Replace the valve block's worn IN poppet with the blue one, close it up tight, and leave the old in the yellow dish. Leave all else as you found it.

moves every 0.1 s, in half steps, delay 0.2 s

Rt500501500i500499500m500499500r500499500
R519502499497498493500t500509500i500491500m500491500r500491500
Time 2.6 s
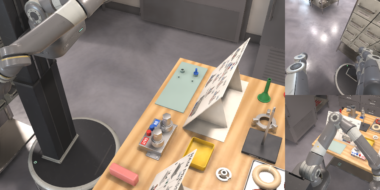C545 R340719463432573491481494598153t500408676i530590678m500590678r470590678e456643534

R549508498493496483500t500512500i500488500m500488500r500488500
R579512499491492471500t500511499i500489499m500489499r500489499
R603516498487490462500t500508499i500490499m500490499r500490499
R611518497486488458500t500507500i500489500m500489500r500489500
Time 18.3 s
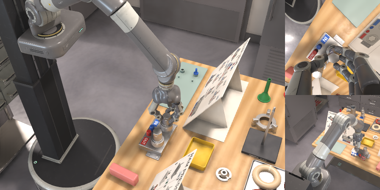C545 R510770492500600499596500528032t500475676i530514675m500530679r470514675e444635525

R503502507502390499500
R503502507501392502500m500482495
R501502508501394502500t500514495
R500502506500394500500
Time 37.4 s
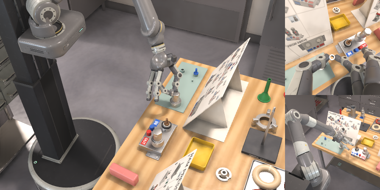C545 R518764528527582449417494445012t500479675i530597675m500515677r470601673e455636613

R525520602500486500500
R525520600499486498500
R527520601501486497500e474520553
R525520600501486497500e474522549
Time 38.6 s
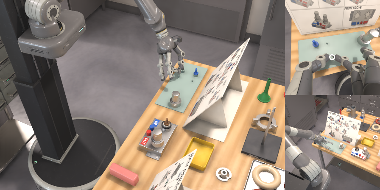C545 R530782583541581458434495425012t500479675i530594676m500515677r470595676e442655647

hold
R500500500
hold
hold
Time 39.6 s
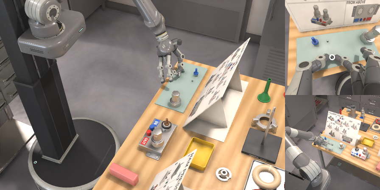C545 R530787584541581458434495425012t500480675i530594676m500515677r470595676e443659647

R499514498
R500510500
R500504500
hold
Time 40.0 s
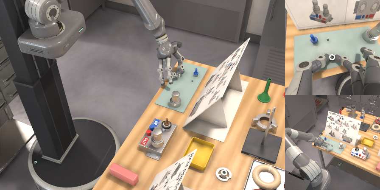C545 R530791584541581458434495425012t500480675i530594676m500515677r470595676e444662647

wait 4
Rt500505498m500492497
Rt500501500m500499500
Rt500498500m500501500
Rt500497500m500502500
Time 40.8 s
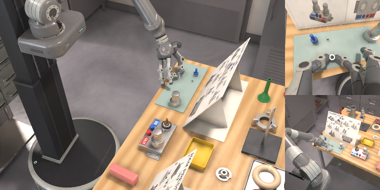C545 R530791584541581458434495425013t500480675i530594676m500515677r470595676e444662647

Rt500496500m500503500
Rt500494500i500509496m500507500r500508496
Ri500517491m500507500r500516491
Rt500499500i500517491m500504500r500517490
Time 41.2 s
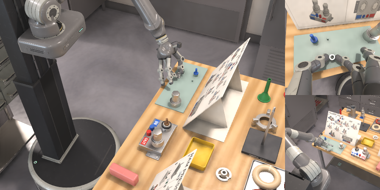C545 R530791584541581458434495425018t500477675i530594676m500518678r470595676e444662647

R500482500501500497500i500516490r500516490
R500454500501504497500i500515489r500513491
R495436487503508497500i500512491r500510492
R492430469503510497500t500501501i500508493r500508494
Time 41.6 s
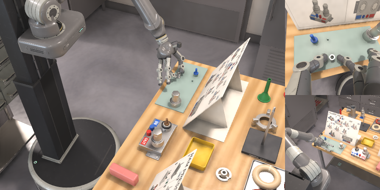C545 R531789584542581458434496425027t500473675i530612667m500523678r470612666e444661647

R487444441502512499500
R481464419500514500500i500502498
R478476406498514501500i500504496
R476482402498514501500
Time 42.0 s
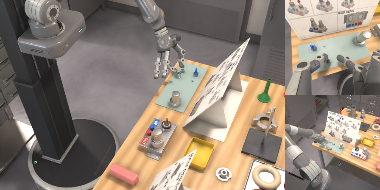C545 R529775577540581457428498430026t500474676i530622660m500523678r470624658e442650644

R476482402498514501500
R475482400498514501500i500505496
R474482403498514501500
R474484403496514501500i500503497
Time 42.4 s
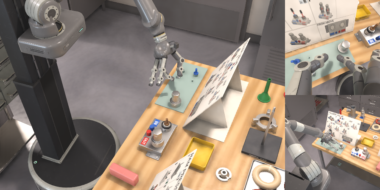C545 R524771555535580452421498438026t500475676i530622660m500523678r470624657e448644633

R477482404496514500500
R477482404497514499500
R474482403497512499500
R474484403496512500500
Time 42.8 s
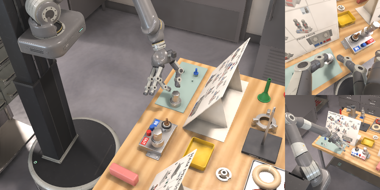C545 R519767533530579447415496447026t500475676i530625657m500523678r470624657e454641622

R477482404496514500500
R477482404497514499500
R478498412497512499500
R479518426496510500500
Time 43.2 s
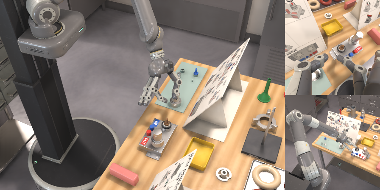C545 R514763511524578442410495456026t500475676i530625656m500523678r470624657e459639609

R489528455497506499500
R498530484
R499524496
R498516501
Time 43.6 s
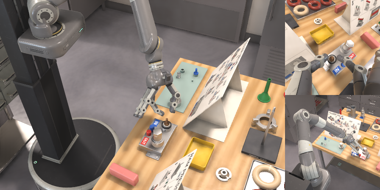C545 R511766495520577439407495463026t500475676i530625656m500523678r470624657e465641598

R500508500
R500502500
hold
hold
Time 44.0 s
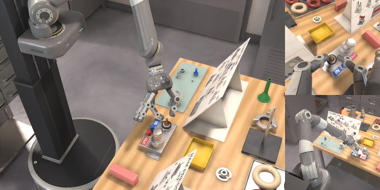C545 R511770494521577439407496463026t500475676i530625656m500523678r470624657e466644596

hold
R499514498t500501499
R499528498t500504499i500498502m500495499r500499501
R499532498t500501500i500500501m500498501r500500499
R500524500t500503499i500498502m500496499r500499500
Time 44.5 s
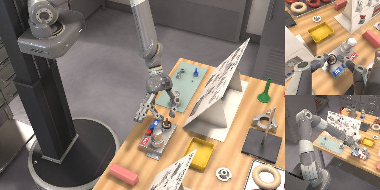C545 R510772494521577439407496463025t500475676i530625656m500523678r470624657e467644596

R498514501t500502501i500500499m500499501r500500499
R498504501t500504500m500495500
Ri500502498
Rt500505500m500495500
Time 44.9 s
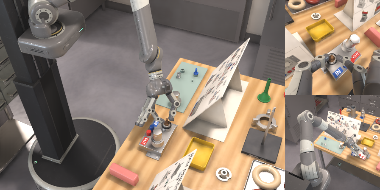C545 R510776494521577439407496463019t500478676i530622660m500520678r470619662e469648594

Rt500505500m500495500
Rm500495500
Rt500505500m500495500
Rt500502499m500497498
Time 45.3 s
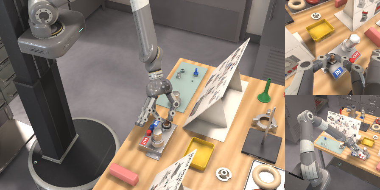C545 R510776494521577439407496463009t500483676i530621660m500515678r470619662e469647594

Rt500506498i500501499m500491496r500503498
Rt500509495i500497503m500484492r500499501
R500496500t500511495i500493506m500483492r500495504
R500474500500498500500i500492506m500483493r500491507
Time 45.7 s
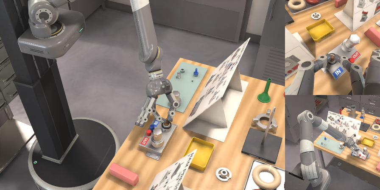C545 R510776494521577439407496463006t500484676i530621661m500513678r470620661e469647594

R501448497500494500500i500492506r500491507
R505436485503488501500i500494505r500493505
R514436471503484503500i500493504
R523454456503478503500i500496503
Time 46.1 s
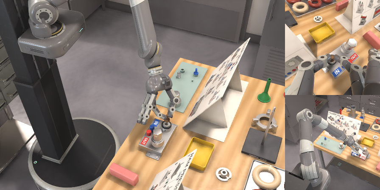C545 R511768494523577440409496460004t500485675i530612667m500512677r470612668e466642593

R532472446503472503500i500498501r500498501
R538482438503472501500r500497501
R540490437504472499500
R541498441504472499500r500495503
